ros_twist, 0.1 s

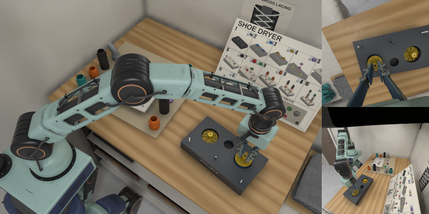R 380 -527 892, 0 0 -100, 18 98 0, 17. Base. Camera -115 -528 1746, 49 33 -81, 52 -86 -4

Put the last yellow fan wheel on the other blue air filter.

twist: {linear: {x: 0.001, y: 0.001, z: -0.028}, angular: {x: 0.00, y: 0.00, z: 0.00}}
gripper: {position: 0.008}
cmd_vel: {linear: {x: 0.000, y: 0.000}, angular: {z: 0.00}}
